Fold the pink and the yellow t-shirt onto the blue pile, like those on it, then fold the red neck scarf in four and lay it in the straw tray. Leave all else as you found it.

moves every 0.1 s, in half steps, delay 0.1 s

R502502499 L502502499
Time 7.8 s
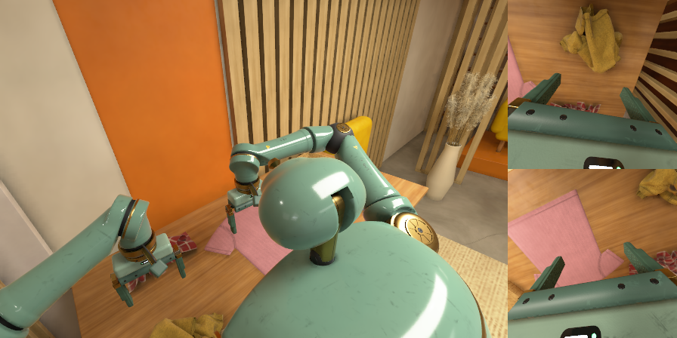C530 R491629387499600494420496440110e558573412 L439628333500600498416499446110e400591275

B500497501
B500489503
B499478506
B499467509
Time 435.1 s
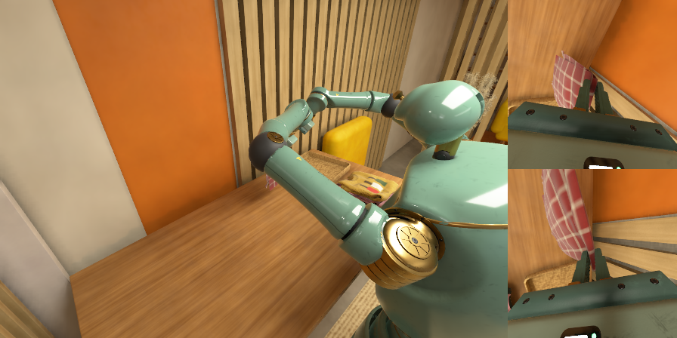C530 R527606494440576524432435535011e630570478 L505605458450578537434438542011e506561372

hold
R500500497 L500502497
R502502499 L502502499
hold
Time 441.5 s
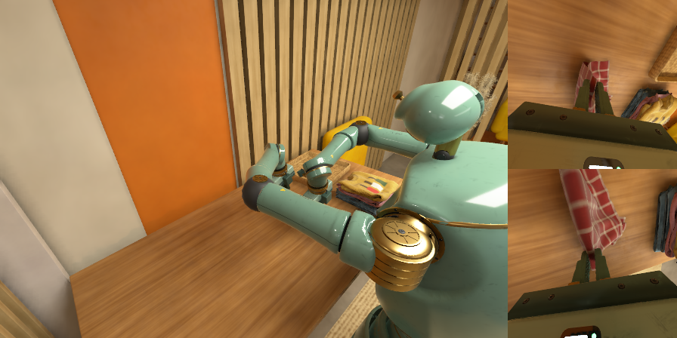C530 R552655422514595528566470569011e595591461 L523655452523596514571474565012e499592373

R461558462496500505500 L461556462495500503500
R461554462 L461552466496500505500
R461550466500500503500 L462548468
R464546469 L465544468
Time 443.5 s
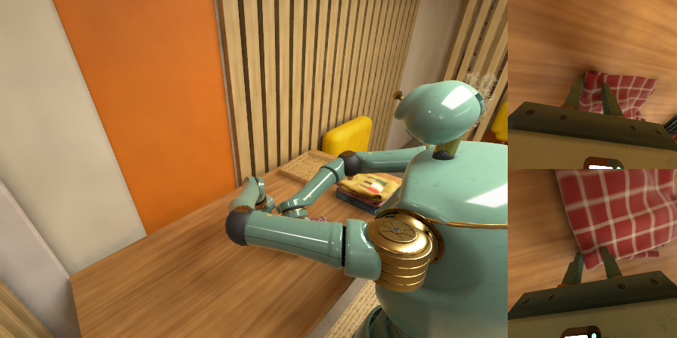C530 R530677402511596525566474570034e580608437 L502675432520597511572478566034e489601356

R504460499 L502462503
R506460501498500501500 L505466504
R513474508498500504500 L509484509498500504500
R522490514499500508500 L516500516499500508500
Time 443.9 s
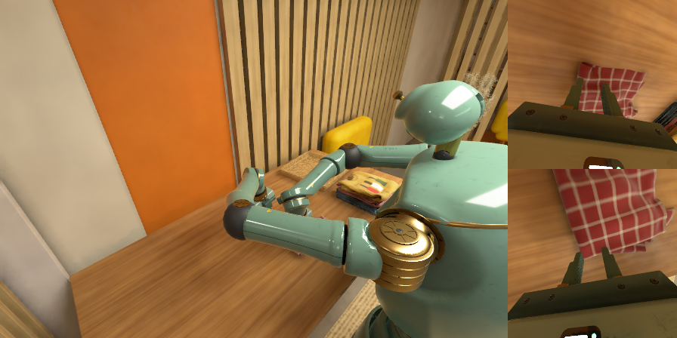C530 R532667403509597524567476570034e581602441 L502667434519598511572479566034e489596357

R535498522497500510500 L527508528497502510500
R546500526497500510500 L536510533497502510500
R554500531497500510500 L542510539497500510500
R556502534499500508500 L543508540497500510500
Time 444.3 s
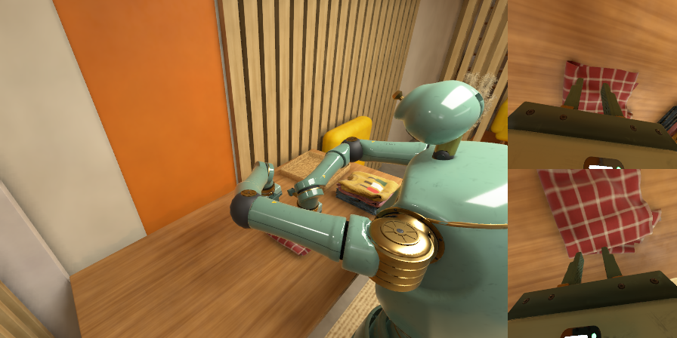C530 R539665408502597522568482571034e586602450 L508667440513599509574485566034e492595363

R551502535499500508500e551508555 L542508539498500511500
R545502532497500507500 L539508534500500510500
R540504528496500505500 L536512531497500507500
R536506526495500503500 L533518526496500505500
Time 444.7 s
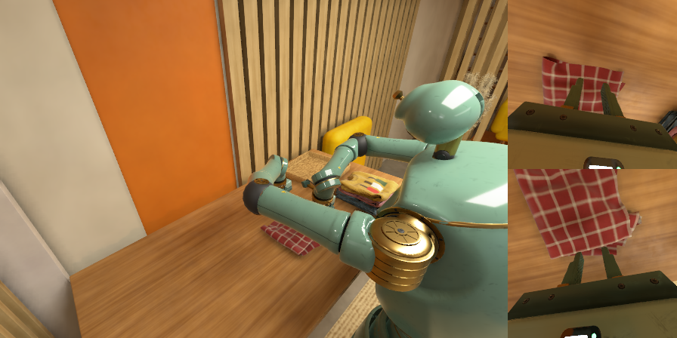C530 R551663416495598520569489571034e600603465 L518667449505600506575492566034e502594377

R532506524495500503500 L532526524496500505500
R531506522498500504500 L529530524496500505500
R529506524498500504500 L527536525496500505500
R527508520497500502500 L523538523498500504500
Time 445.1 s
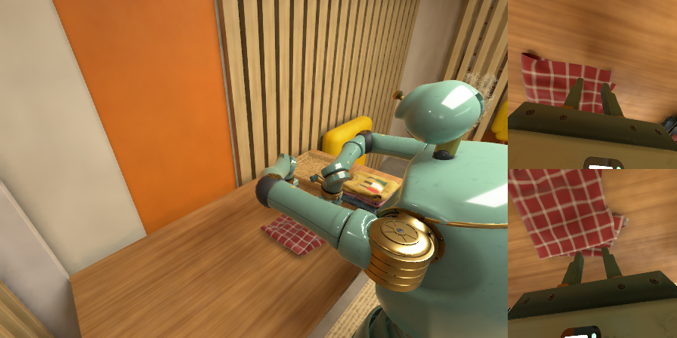C530 R557662422491598517569494572034e609603472 L524671455501600503575497566034e510597385

R515508511 L515528514
R505508504 L505514504
R502508499500498500500
R502510499
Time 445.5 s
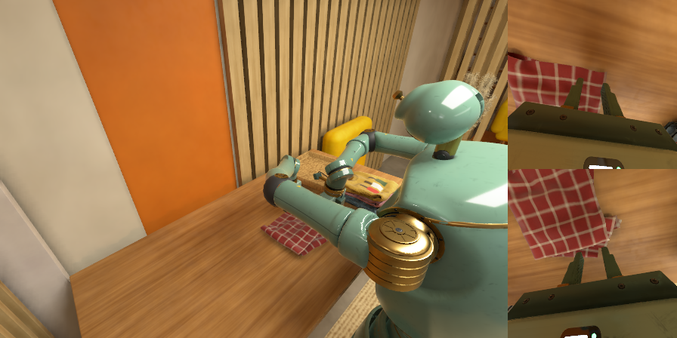C530 R559662423491598516569495572034e612604473 L526674456501600502575498566034e513599387

R500510500
L500512500
L501522504498500501500
L503532510498498501500
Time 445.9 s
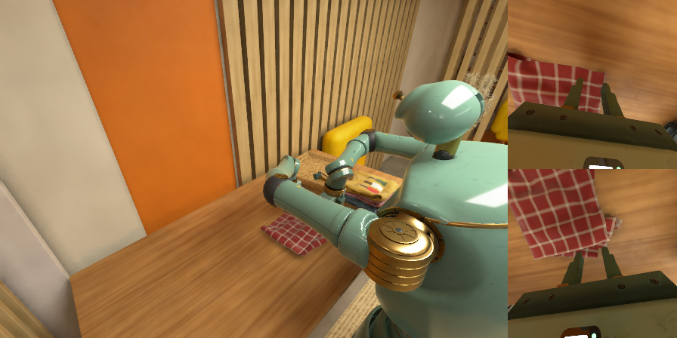C530 R559662423491598516569495572034e612604474 L526674457500600502575498566034e513599387

L503534510500496500500
L500530507501496502500
L500528503
L500524500
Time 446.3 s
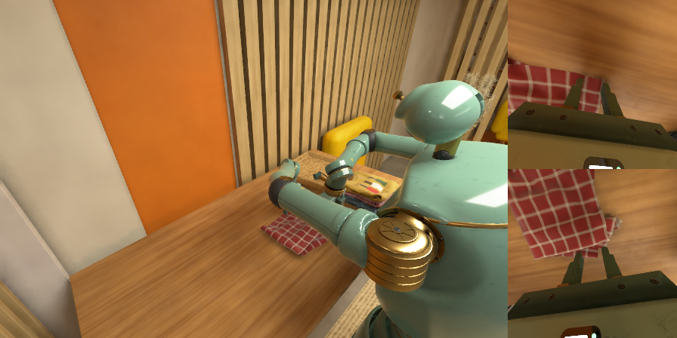C530 R559662423491598516569495572034e612604473 L526680459500600502573499568034e517603389

L500522500500500500500
L500520500
hold
hold
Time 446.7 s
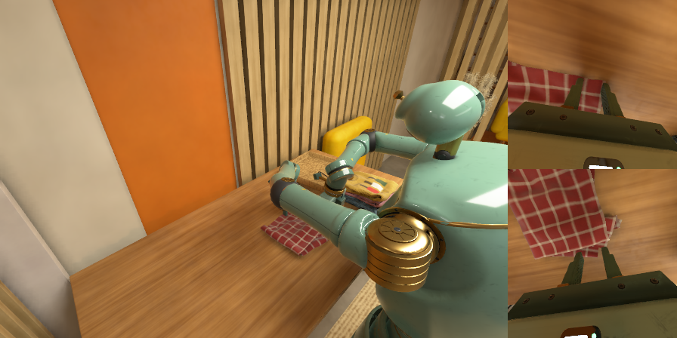C530 R559662423490598516569495572034e612604473 L526681459500600502573499568034e518604389

L498518497500500500494
L495516496500500500490
L494516495
L495516493500500500492
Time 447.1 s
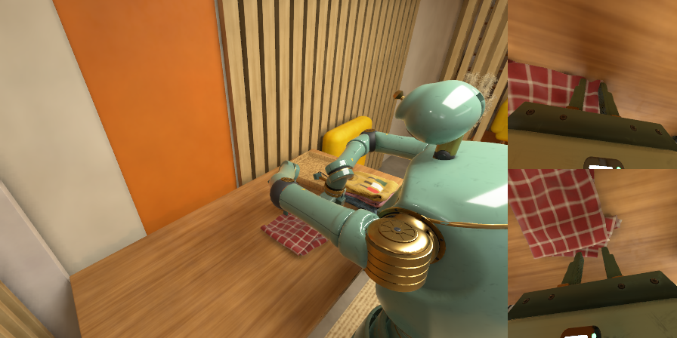C530 R559662423491598516569495572034e612604473 L526681458500600502573499568024e518604389

L494516492
L495516493500500500494
L494518495
L497518495500500500497
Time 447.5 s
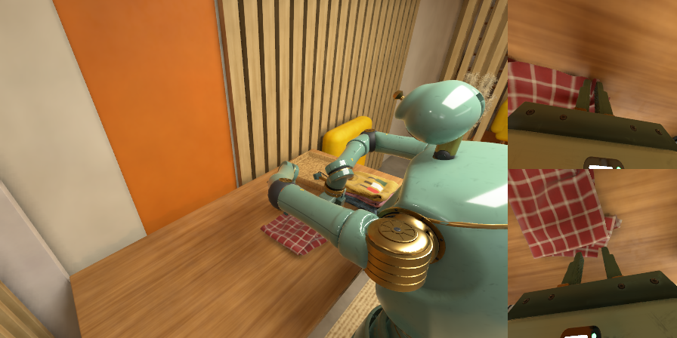C530 R559662423491598516569495572034e612604473 L525681457500600502573499568010e516604388

L497518495
L498518497500500500495
hold
L498518497
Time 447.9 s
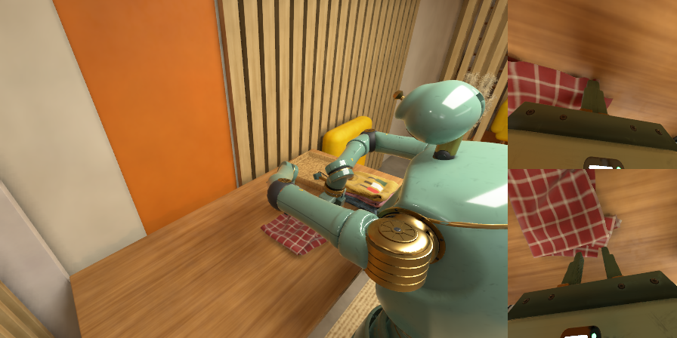C530 R559662423491598516569495572034e612604473 L524681457500600502573499568000e516604388

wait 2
L498514497502500499500
L497506495505500497500
L493494493504500495500
L491480491504500495500
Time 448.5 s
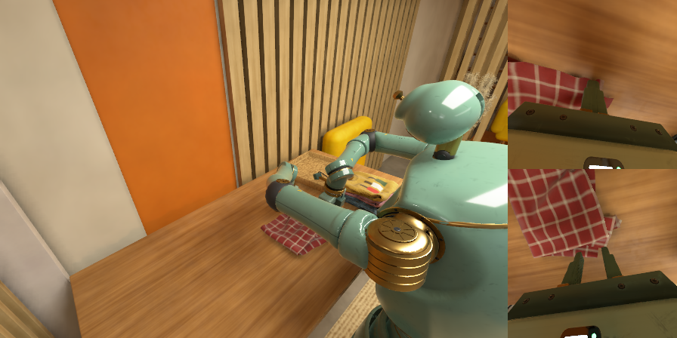C530 R559662423491598516569495572034e612604473 L524681457501600503573497568000e514604387

L491468491505500497500
L490466490504500495500
L494480492
hold
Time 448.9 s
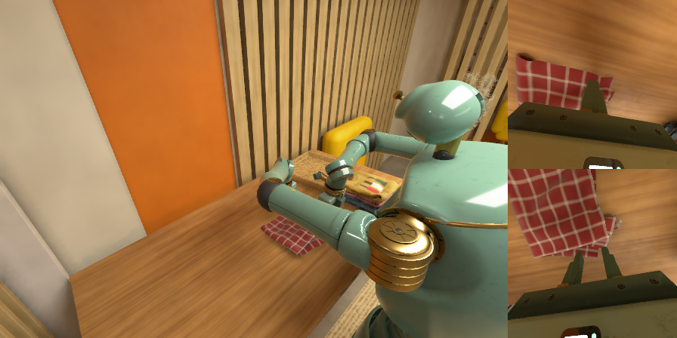C530 R559662423491598516569495572034e612604473 L521672455505600507573492568000e507598382

hold
hold
L500510500
hold
L506514505498498504518
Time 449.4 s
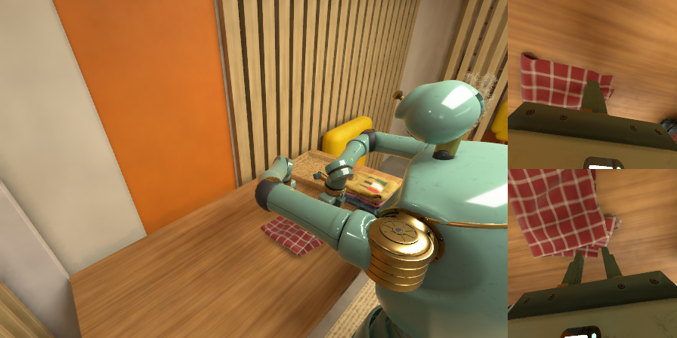C530 R559662423491598516569495572034e612604473 L521672454505600506573492568000e507598382

L515522514496496508500
L520528518493496510524
L519528513491496509500
L514528510493496507500
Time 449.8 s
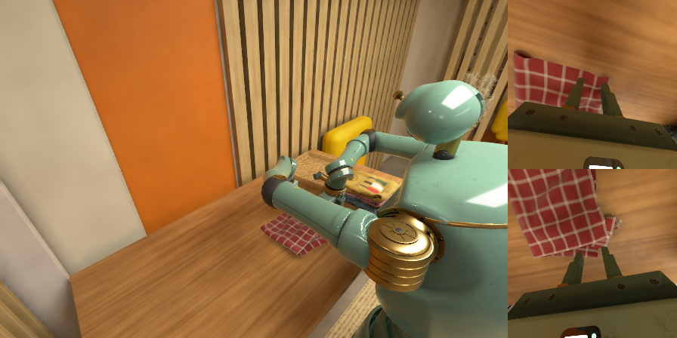C530 R559662423491598516569495572034e612604473 L524675457500600502572499570036e516600388

L509526506496498505500
L505524504498500504500
L502524503500500503500
L504524502
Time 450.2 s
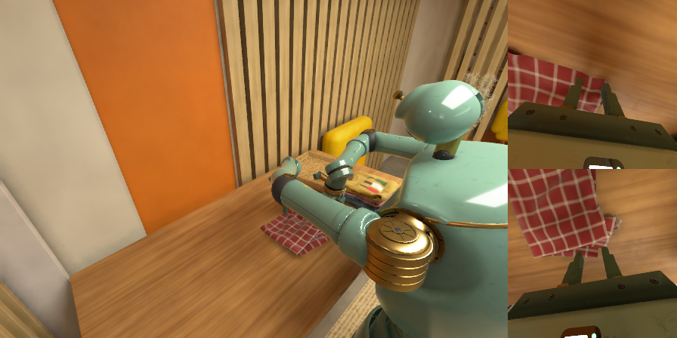C530 R559662423491598516569495572034e612604473 L526678459496600499571503571036e520602391

L503522500
L500520500
L500518500
L499518498
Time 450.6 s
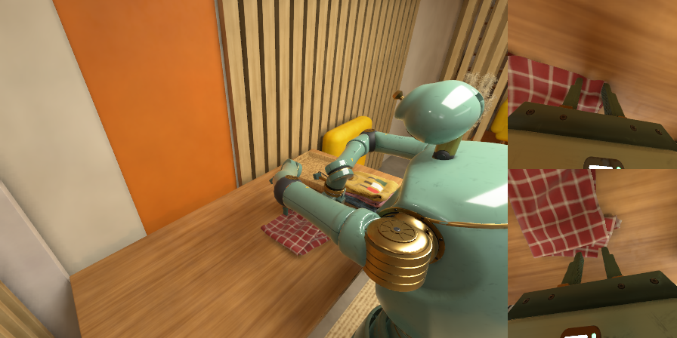C530 R559662423491598516569495572034e612604473 L526681459496600499571504571036e521604391

hold
R500510500
hold
hold
L498518497498500501493
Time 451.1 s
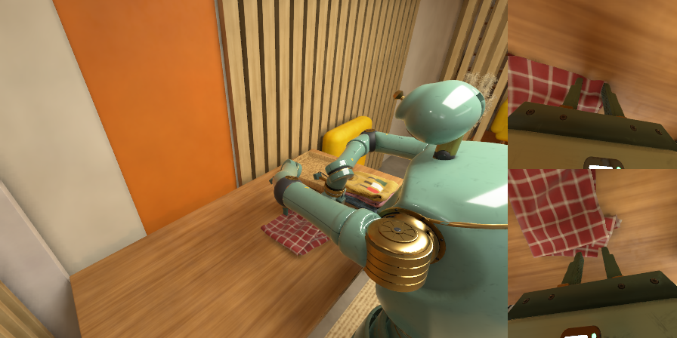C530 R559662423491598516569495572034e612604473 L526681459496600499571503571036e521604391

L497516495497500502490
L494516495498500504490
L493518493498500504490
L493518493
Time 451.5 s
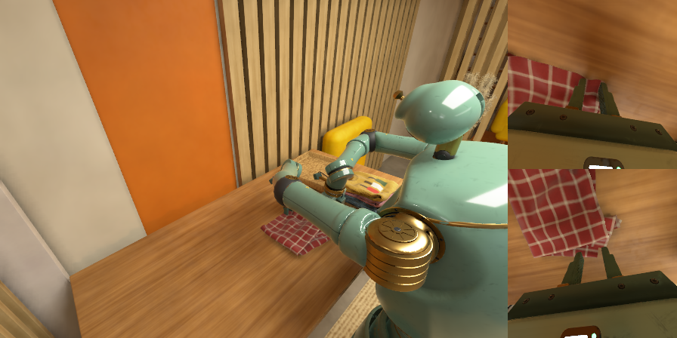C530 R559662423491598516569495572034e612604473 L526681459495600499571504571017e521604391

L494518492
hold
hold
hold
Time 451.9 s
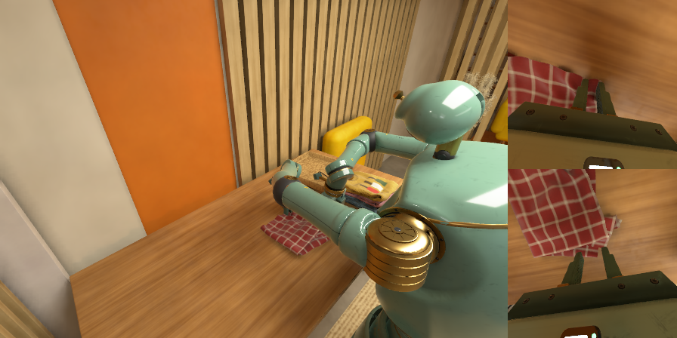C530 R559662423491598516569495572034e612604473 L525681458495600499571504571017e520604391

L500516497498498501508
L503516500498498501515
L504516502500500500500
L504518502500502500507
L503518500
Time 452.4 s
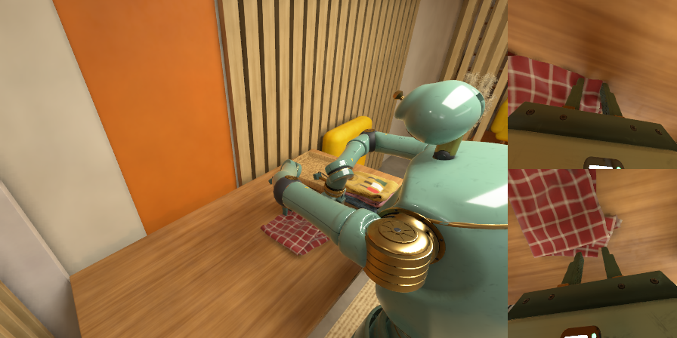C530 R559662423491598516569495572034e612604473 L525681458495600499570504571031e520604391

L503518500499500498500
L503518500500500497500
L502518499503500498500
L500518497505500497500
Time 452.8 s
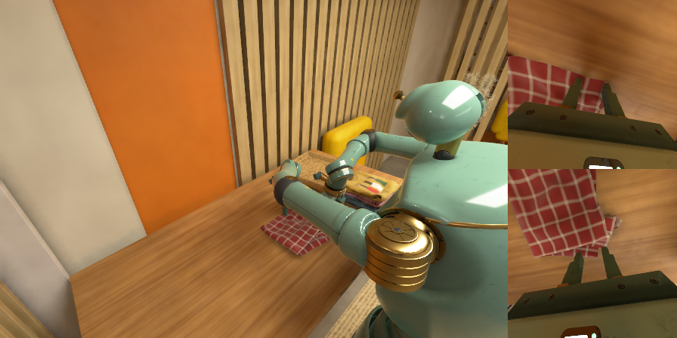C530 R559662423491598516569495572034e612604473 L526681459497600500571503571038e520604391

L502518499504500495500
hold
hold
L500518497500500500492
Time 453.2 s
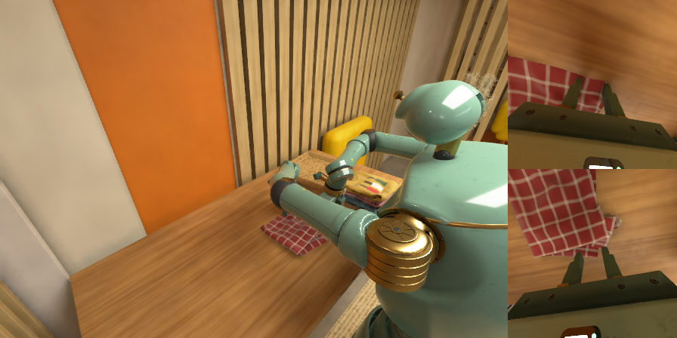C530 R559662423491598516569495572034e612604473 L526681459499600502571499571038e518604390

L498518494500500500490
L497518492500500500490
L497518495500500500490
L497518495
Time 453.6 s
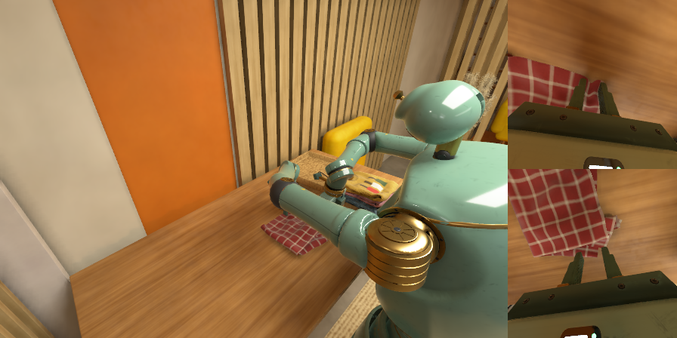C530 R559662423491598516569495572034e612604473 L525681458499600502571499571018e517604389

L497518495
hold
hold
L498518497
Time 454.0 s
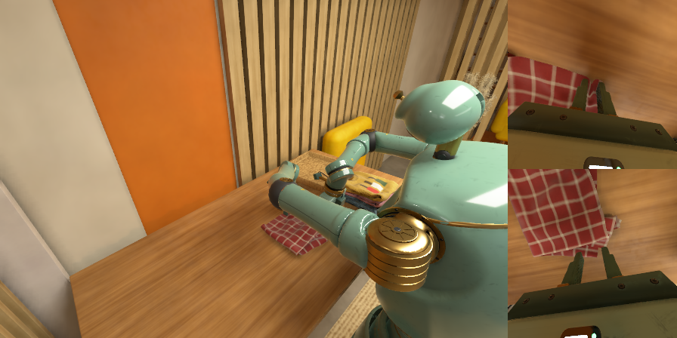C530 R559662423491598516569495572034e612604473 L525681458499600502571499571018e517604389

L498518497500500500504
L498518497500500500496
L497518495
L494518495500500500490
L495518496500500500496
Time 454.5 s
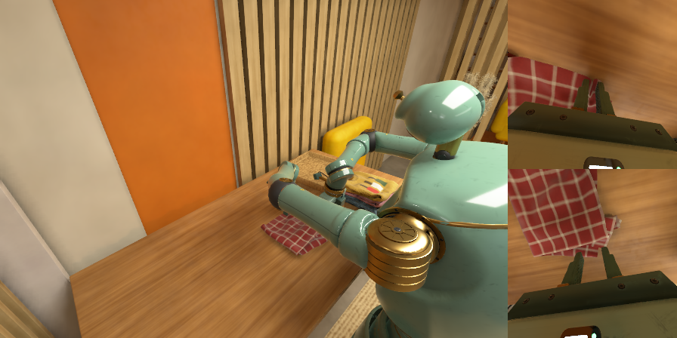C530 R559662423491598516569495572034e612604473 L524681457499600502570499571012e516604388

L495518496500500500496
hold
L498518497500500500495
hold
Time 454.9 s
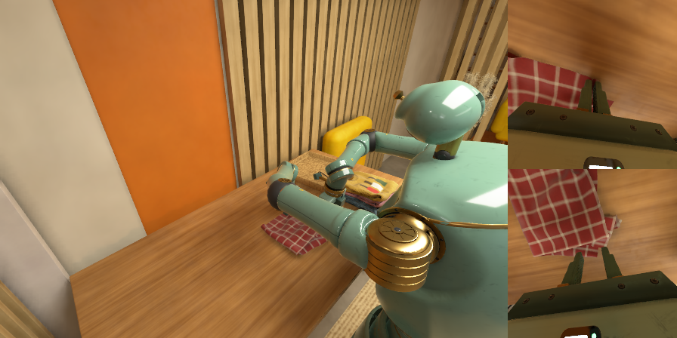C530 R559662423491598516569495572034e612604473 L524681457500600502570499571005e516604388

L498518497
hold
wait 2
L495492493502500499500
R499510498500502500500 L489466488505500497500
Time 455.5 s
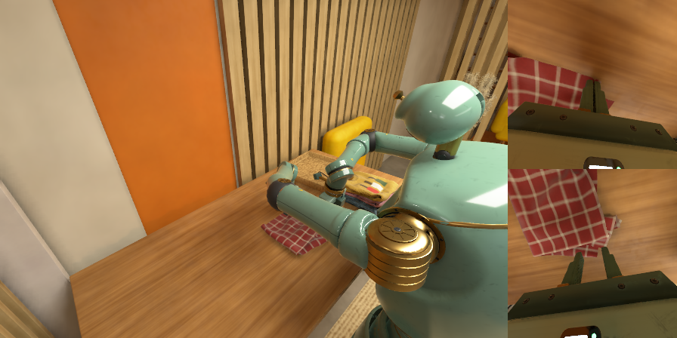C530 R559662423491598516569495572034e612604473 L524681457500600502570499571002e514603387

R499510498 L485450486505500494500
L482450481504500495500
R501510502 L473448472505502494500
R502510503 L467446464506502491500
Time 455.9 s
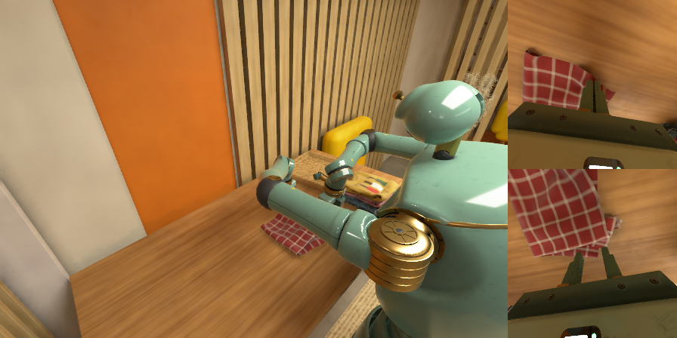C530 R559662423491598516569495572034e612604473 L520670454503600506570494571002e507597382

R502510506 L460452455506502491500
R500510510 L456462448506502491500
R494508516499502498500 L455478451506502491500
R487508524498504497500 L456490458506502491500
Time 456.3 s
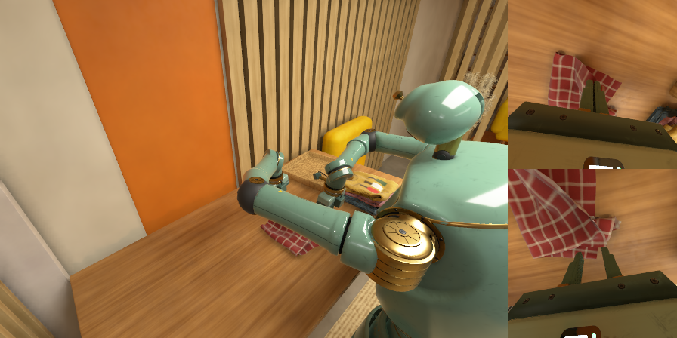C530 R559662425491598516569495572034e613604474 L512658445509599511571486569002e495590368

R480510531496504498500 L458498461504502492500
R475512535496504498500 L457500460505502494500
R474514536496506498500 L458502458505502494500
R469514536496506498500 L458508458505500494500
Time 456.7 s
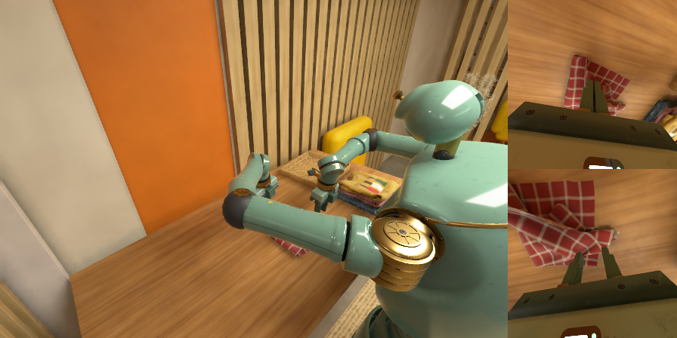C530 R554663432494599513572495569034e615604475 L501654434515597517571477567002e487590352

R468518538498504497500 L458514461504500495500
R465520537498504497500 L458520461503502498500
R465522540497506500500 L458526461502502499500
R467524540497506500500 L462530463502502499500
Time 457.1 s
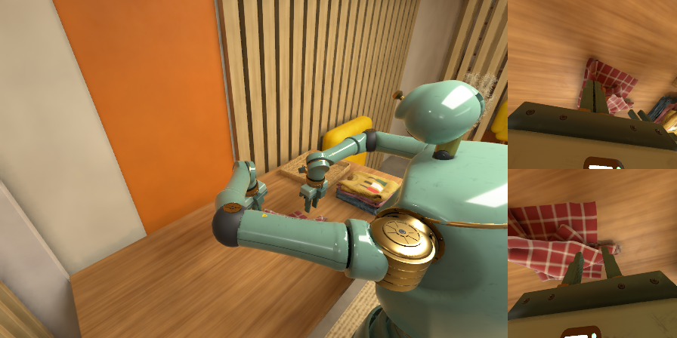C530 R548664440497599511574495567034e613604474 L493655427518596519571473566002e485591344

R472528537496506498500 L464530467
R476528529496506498500 L466530470502500499500
R480526524499506498500 L472530471502502499500
R484526519 L479528473
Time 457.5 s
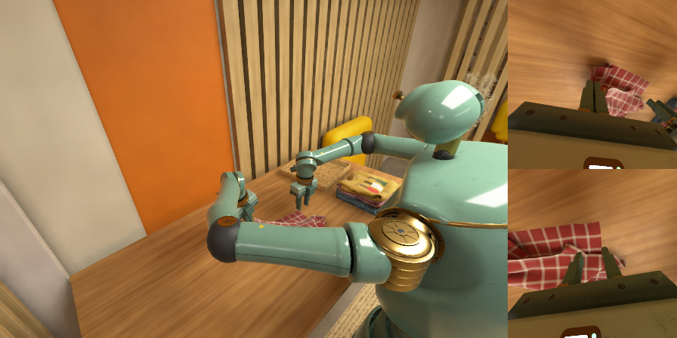C530 R540669448499600508577496563034e610606472 L484661418520596521571472564002e483594335

R486528515499504498500 L481526477
R489528513 L482528481
R491526509497502500500 L484528484500502500500
R495526506497502500500 L487526485
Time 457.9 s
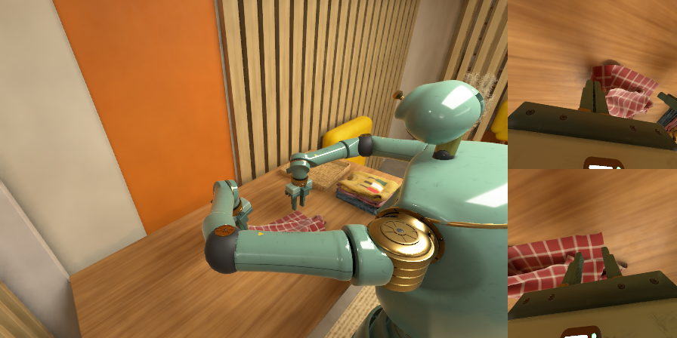C530 R538672451501600507579495562034e608607470 L480664414520596521572471564002e483596332

R500520503500502500500 L493520490
hold
hold
R500508500
